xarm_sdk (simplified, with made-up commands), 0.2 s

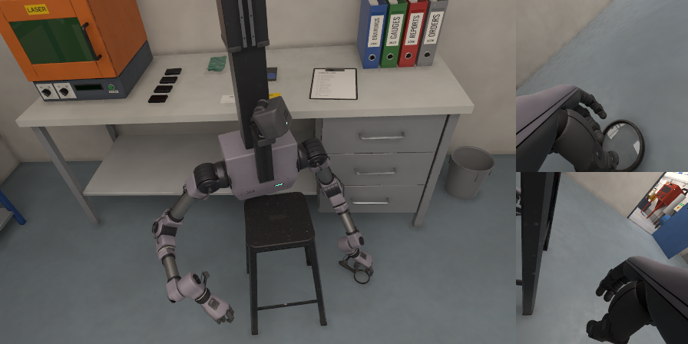R 378 -292 382, 0 0 -100, 66 75 0, 38, tips 15 20 124, 23 73 126, 5 74 126, -11 40 66, -27 38 60. L 195 461 54, 1 2 -100, -55 -83 -2, 36, tips 15 -16 124, 24 -84 125, 5 -50 126, -11 -40 66, -27 -38 59. Base. Camera 1096 -198 1773, -73 13 -67, 25 96 -9
right.set_servo_cartesian([377.6, -292.2, 382.1, 179.9, -0.1, 138.8])
right.set_gripper_position(340)
right.move_thumb(15.2, 20.1, 124.3)
right.move_index(22.8, 73.2, 125.5)
right.move_middle(5.0, 73.8, 125.6)
right.move_ring(-11.3, 40.1, 66.2)
right.move_little(-27.0, 37.7, 60.1)
left.set_servo_cartesian([194.9, 461.5, 53.6, -178.7, 0.0, -33.7])
left.set_gripper_position(316)
left.move_thumb(15.1, -16.3, 124.4)
left.move_index(23.8, -83.6, 125.2)
left.move_middle(5.0, -50.5, 125.6)
left.move_ring(-11.3, -40.0, 66.2)
left.move_little(-27.0, -37.5, 59.4)
base.move(0.0, 0.0, 0.0)

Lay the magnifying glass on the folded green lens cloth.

right.set_servo_cartesian([377.6, -292.2, 382.4, 179.9, -0.1, 138.8])
right.set_gripper_position(337)
right.move_index(22.7, 73.8, 125.2)
right.move_middle(5.0, 73.4, 126.1)
right.move_ring(-11.3, 40.8, 66.2)
right.move_little(-27.0, 38.4, 59.6)
left.set_gripper_position(249)
left.move_thumb(15.2, -22.3, 124.4)
left.move_index(22.8, -78.6, 125.2)
left.move_middle(5.0, -50.4, 125.6)
left.move_ring(-11.3, -39.8, 66.8)
left.move_little(-27.0, -37.3, 60.0)
base.move(0.0, -0.1, 0.0)
